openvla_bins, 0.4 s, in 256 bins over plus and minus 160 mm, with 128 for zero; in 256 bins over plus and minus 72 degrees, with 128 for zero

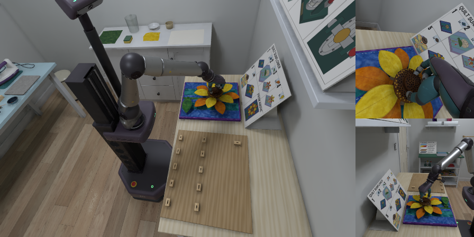R 227 -173 1109, 10 62 78, 87 -44 24, 28, tips 14 17 124, 16 76 125, 7 44 64, -10 41 57, -21 41 52. Base. Camera 883, -11 -62 -78

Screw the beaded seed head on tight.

128 127 128 134 163 172 35 129 128 128 128 128 128 128 129 127 127 129 128 128 128 128 128 128 128
